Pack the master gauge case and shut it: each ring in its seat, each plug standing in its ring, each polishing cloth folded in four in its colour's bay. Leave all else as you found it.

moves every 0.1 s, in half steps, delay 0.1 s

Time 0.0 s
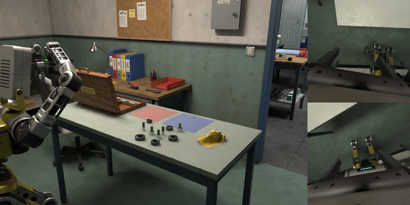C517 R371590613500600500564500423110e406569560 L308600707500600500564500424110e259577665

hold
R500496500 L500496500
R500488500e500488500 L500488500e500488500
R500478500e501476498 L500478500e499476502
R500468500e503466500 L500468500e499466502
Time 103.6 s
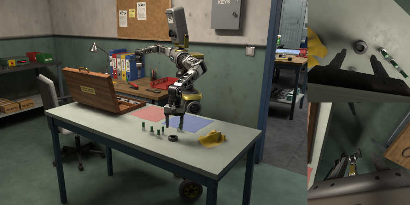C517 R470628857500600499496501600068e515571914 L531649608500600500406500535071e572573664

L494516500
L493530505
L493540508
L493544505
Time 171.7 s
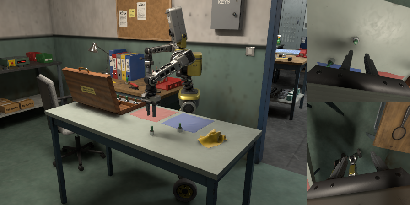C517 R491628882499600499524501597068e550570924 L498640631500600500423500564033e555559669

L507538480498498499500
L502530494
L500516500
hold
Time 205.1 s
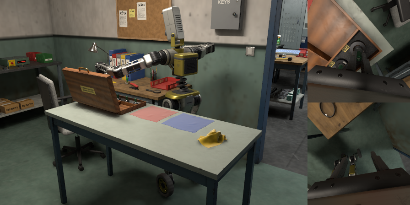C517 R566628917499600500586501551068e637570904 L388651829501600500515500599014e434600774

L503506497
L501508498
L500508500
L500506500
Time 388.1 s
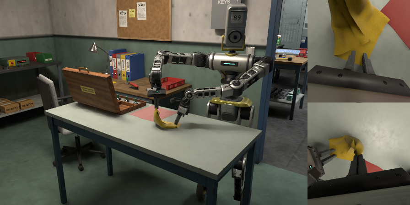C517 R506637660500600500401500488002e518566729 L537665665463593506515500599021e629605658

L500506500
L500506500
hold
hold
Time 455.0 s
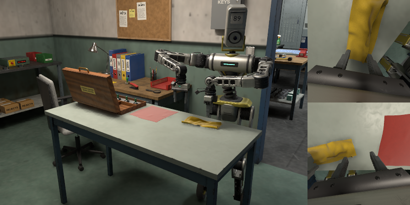C517 R546635684499600500410500544064e515566747 L594647661500600499547501588049e658586628

R503504500 L548474454501504498500
R512514495 L548476454501504498500
R522526490 L548476454500504500500
R525530487500502500500 L546472455498504499500
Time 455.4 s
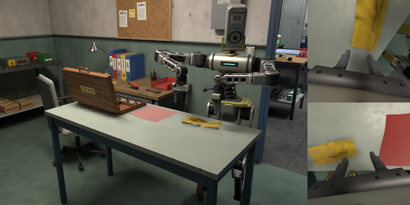C517 R549638683499600500410499544064e515567744 L604641650500600500549500587049e671581623

R526530485 L545472460498504499500
R524528484 L541472459500504500500
R526528485 L542474454501504498500
R526530485 L545474454501504498500
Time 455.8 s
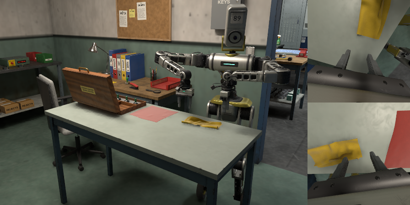C517 R555645680499600500411499545064e516568736 L614635641500600500552500585049e683578621

R523532488500500497500 L549474455500504500500
R522532490 L549476455500504500500
R521530491 L548478457498504499500
R519532490 L544478458498504499500e550482506
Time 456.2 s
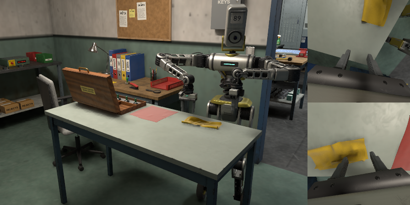C517 R560652677500600500411500545064e517572730 L625630631500600499555500584049e696576622

R516536490e509512468 L544476458500504500500
R512538492 L545474457500504500500e546490511
R509538492e507514477 L547476458500504500500e543498511
R507536495 L544480461501504498500
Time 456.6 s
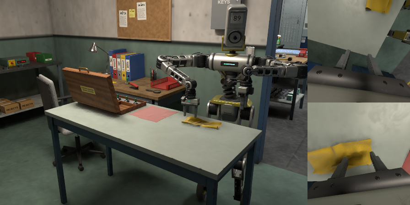C517 R562659676501600500411500545064e518574725 L634625623500600499557500582049e704572623

R505528494 L539478465
R504526498 L532486475498502499500
R503518500 L523486480
R500510500 L512492489
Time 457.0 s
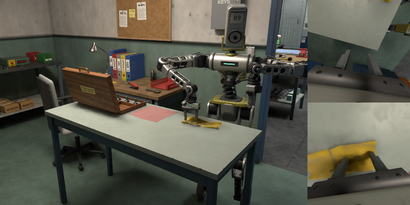C517 R564665675501600500411501545064e519578722 L642621616501600499559500581049e713572626

hold
hold
hold
R499486502
R496472502
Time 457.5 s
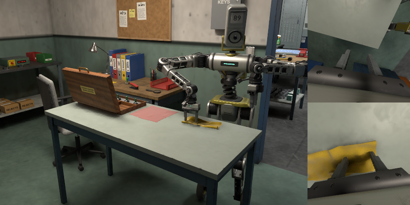C517 R564666675501600500411501545064e519578722 L642620615501600499559500581049e713572626

R486460507502502501500 L500500500
R477456512
R460470516
R446488520
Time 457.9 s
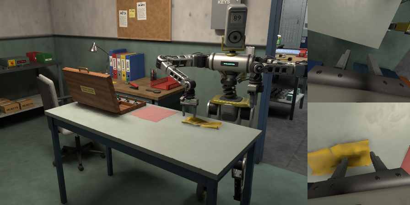C517 R558657677500600500411500546064e517574729 L642620615501600499559500581049e713572626

R440496520
R440498517
R443500517
R442502518499500502500e497494540
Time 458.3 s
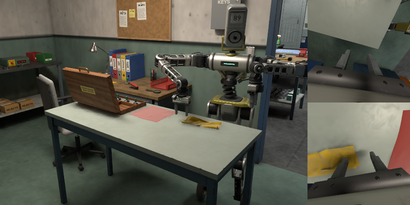C517 R547656681500600500411500546064e515573738 L642620615501600499559500581049e713572626

R439500519
R437496517
R446496517
R454498513
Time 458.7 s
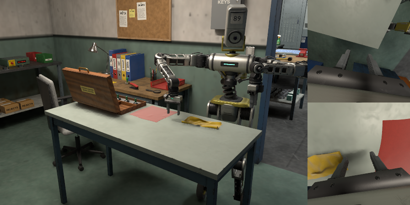C517 R533656684500600500411500546064e515573747 L642620615501600499559500581049e713572626

R464498508
R472498508
R485498505
hold
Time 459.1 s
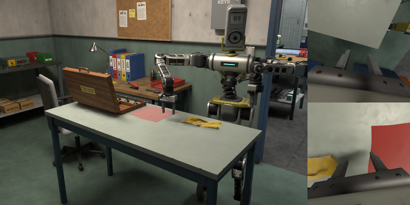C517 R526655687500600500411500546064e515573753 L642620615501600499559500581049e713572626

hold
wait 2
R518498494
R539494489
R555490482
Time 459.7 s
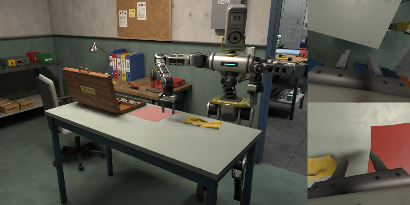C517 R529655686500600500411500546064e515573751 L642620615501600499559500581049e713572626

R565488477e501488456
R572484475
R575482475501500498500
R578486474
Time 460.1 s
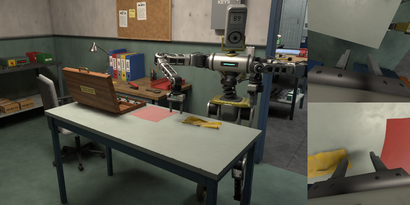C517 R543652681499600500411500546064e515571740 L642620615501600499559500581049e713572626

R579490476
R580492474e516490429
R582494473
R583498471
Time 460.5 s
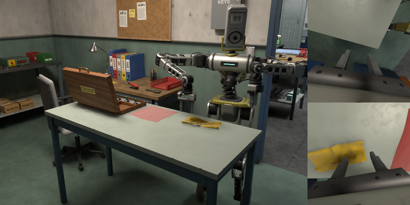C517 R561649675500600501411499546064e519569725 L642620615501600499559500581049e713571626

R581502470
R581504467
R580504466500502500500e545502423
R577502469e547500430 Le503500500
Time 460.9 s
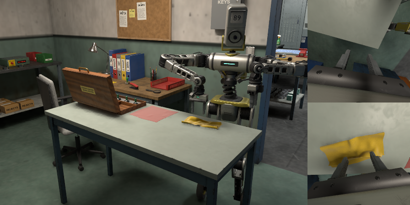C517 R579650668500600501411499546064e527571707 L642620615501600499559500581049e713572626

R574500472e545504439
R569502475498500499500e544506446
R562504477e543508453
R547502480498502499500
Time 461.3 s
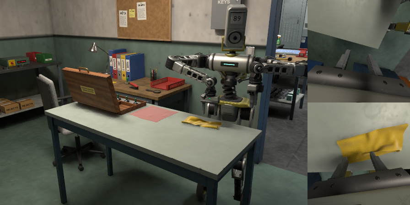C517 R595650662500600501412499547064e537572695 L642620615501600499559500581049e713571626

R533504486
R517502493
hold
hold
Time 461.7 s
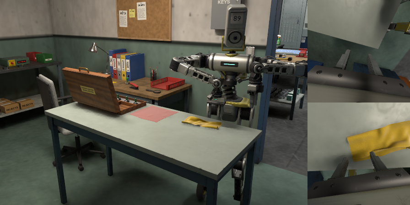C517 R601651660500600500412500548064e541573692 L642620615501600499559500581049e713572626

R496510502
R493522505500502500500
R490536505500504500500
R489542504500504500500
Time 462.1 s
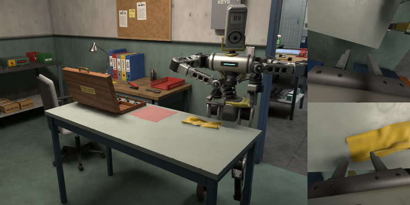C517 R600654660500600500413500549064e540575692 L642620615501600499559500581049e713571626

R490546502500504500500
R492544501
R497536500
R500524503e507508495
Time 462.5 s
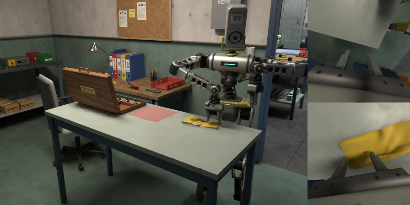C517 R598664661500600500414500551064e540581692 L642620615501600499559500581049e713571626

R502512501
hold
hold
hold
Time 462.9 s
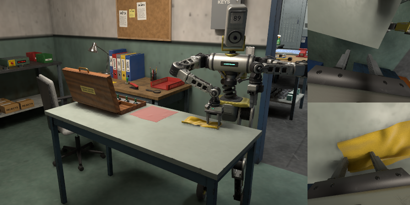C517 R598666661500600500414500550064e541581692 L642620615501600499559500581049e713571626

R500502500
R500504500
R500506500
R500508500
R500508500
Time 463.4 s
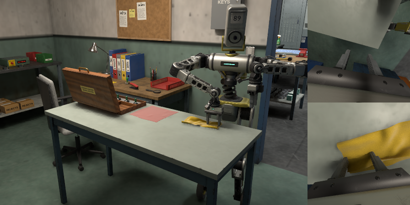C517 R598667661500600500414500550064e541582692 L642620615501600499559500581049e713571626

R499510502
R499510502500500500492
R499508502
hold
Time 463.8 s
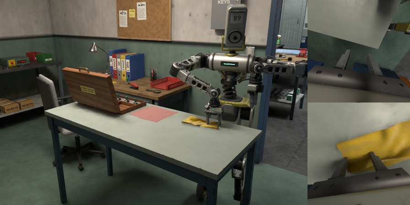C517 R598667661500600500414500550056e541582692 L642620616501600499559500581049e713571626

hold
R499506502502500501491
hold
R499508502
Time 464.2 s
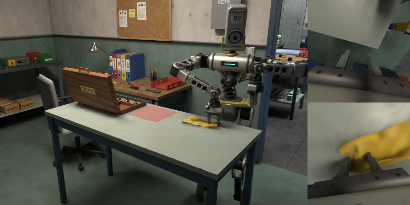C517 R598667661500600500414500550047e541582692 L642620615501600499559500581049e713571626

hold
R499508502500500500493
hold
hold
hold
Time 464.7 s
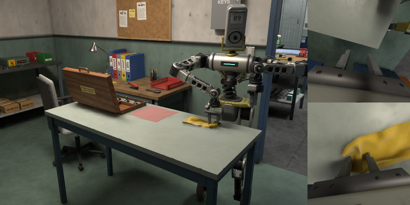C517 R598667661500600499414501550041e541582692 L642620616501600499559500581049e713571626

R499508502503500500490
R499508502503500500490
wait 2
R499508502500500500493
hold
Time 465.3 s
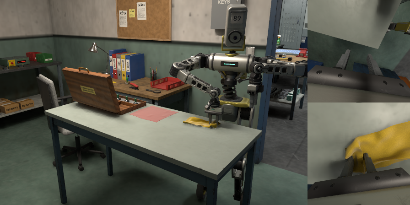C517 R599667661501600500414501550031e541582692 L642620616501600499559500581049e713571626

hold
R499508502502500501500
R499508502502500501490
R497508503502500501490
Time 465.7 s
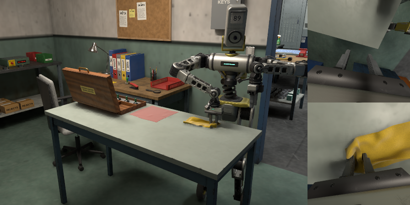C517 R599667661500600500414501550015e541582692 L642620616501600499559500581049e713571626

hold
hold
R497508503500500500494
hold
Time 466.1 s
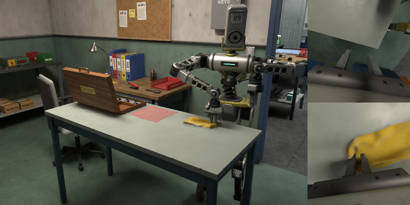C517 R599667661500600500414500550012e541582692 L642620615501600499559500581049e713571626

hold
hold
R499508502502500501494
hold
R499508502502500501495
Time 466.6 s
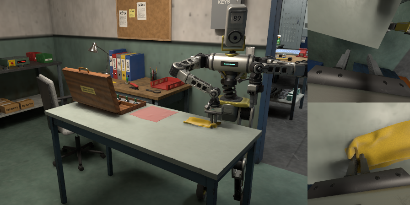C517 R598667661500600500414500550010e541582692 L642620616501600499559500581049e713571626

R499508502502500501495
R499508502500500500495
hold
hold
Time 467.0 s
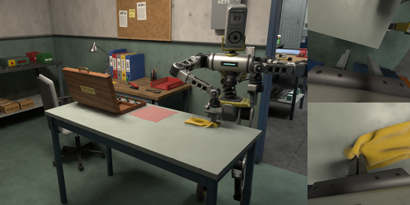C517 R598667661500600499414500550003e541582692 L642620616501600499559500581049e713571626

hold
R499496502
R495490503
R492480503
